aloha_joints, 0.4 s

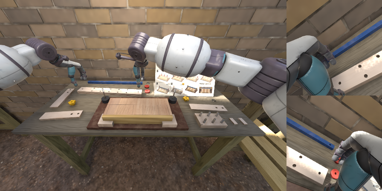R joints 128 18 -83 95 58 -86 72, 810 123 121, -1 0 -100, 100 7 -1, 64, tips 22 16 153, 30 100 154, 5 100 154. L joints 108 74 -60 95 72 -69 24, 792 548 102, -1 0 -100, -100 -8 1, 71, tips 21 -12 153, 30 -103 155, 5 -104 154. Torso joints 280. Camera 265 14 423, 79 12 -60, 15 -99 0
[1.880, 1.298, -1.049, 1.650, 1.255, -1.200, 0.418, 0.60, 0.021, -0.012, 0.153, 0.030, -0.103, 0.155, 0.005, -0.104, 0.154, 2.236, 0.313, -1.450, 1.654, 1.004, -1.505, 1.257, 0.54, 0.022, 0.016, 0.153, 0.030, 0.100, 0.154, 0.005, 0.100, 0.154, 0.280]

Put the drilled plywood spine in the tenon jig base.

[1.854, 1.297, -1.056, 1.609, 1.256, -1.151, 0.384, 0.60, 0.022, -0.013, 0.153, 0.030, -0.103, 0.155, 0.005, -0.104, 0.154, 2.196, 0.282, -1.472, 1.595, 0.956, -1.454, 1.249, 0.57, 0.022, 0.015, 0.153, 0.030, 0.102, 0.154, 0.006, 0.102, 0.154, 0.281]
